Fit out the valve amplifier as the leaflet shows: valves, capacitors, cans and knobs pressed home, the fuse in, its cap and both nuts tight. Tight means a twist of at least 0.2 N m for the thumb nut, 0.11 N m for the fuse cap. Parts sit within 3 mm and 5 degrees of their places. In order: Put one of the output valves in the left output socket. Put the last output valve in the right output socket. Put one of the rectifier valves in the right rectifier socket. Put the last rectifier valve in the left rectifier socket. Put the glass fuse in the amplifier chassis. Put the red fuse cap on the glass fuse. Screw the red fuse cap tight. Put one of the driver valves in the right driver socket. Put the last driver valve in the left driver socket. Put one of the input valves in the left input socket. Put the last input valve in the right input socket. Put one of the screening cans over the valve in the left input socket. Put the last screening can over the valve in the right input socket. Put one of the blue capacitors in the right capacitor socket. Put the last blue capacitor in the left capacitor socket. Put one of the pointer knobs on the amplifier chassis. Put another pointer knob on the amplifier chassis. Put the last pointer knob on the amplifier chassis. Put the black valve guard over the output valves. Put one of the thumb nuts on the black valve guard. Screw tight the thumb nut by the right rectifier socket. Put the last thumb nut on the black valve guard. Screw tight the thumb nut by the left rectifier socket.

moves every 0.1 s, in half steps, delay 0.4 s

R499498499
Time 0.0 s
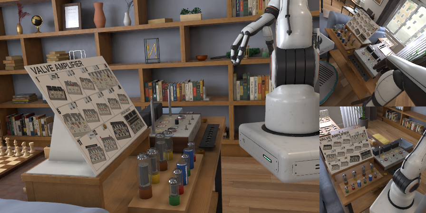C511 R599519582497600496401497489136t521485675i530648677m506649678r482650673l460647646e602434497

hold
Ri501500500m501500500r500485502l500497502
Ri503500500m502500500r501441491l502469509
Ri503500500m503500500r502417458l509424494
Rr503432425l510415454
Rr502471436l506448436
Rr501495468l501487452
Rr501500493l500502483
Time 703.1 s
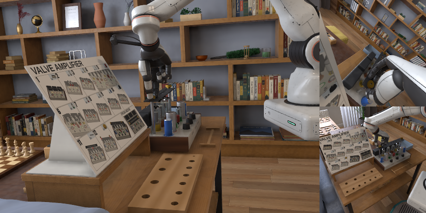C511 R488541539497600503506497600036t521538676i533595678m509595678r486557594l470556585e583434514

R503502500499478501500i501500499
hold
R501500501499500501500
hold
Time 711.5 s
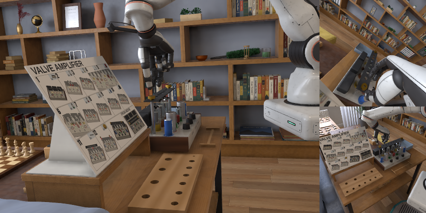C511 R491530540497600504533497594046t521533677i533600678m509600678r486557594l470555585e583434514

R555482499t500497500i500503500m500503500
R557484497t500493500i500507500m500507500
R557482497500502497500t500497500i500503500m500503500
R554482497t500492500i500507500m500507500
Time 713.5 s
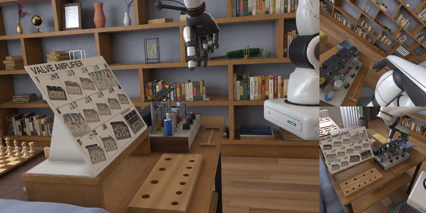C511 R532516537498600504534496594136t521485675i534648677m509648678r486557594l470555585e623421518

hold
hold
hold
hold
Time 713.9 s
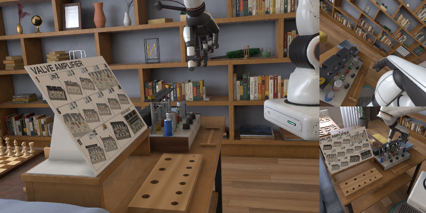C511 R531516538498600504534496594136t521484675i534648677m509649678r486557594l470555585e623421518

hold
hold
hold
hold
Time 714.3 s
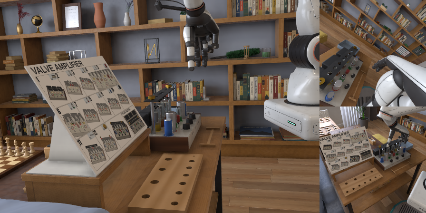C511 R531516538498600504534496594136t521484675i534648677m509649678r486557594l470555585e623421518

hold
hold
hold
hold
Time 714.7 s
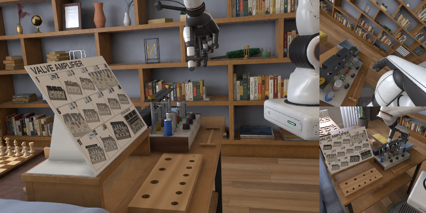C511 R531516538498600504534496594136t521484675i534648677m509649678r486557594l470555585e623421518

done
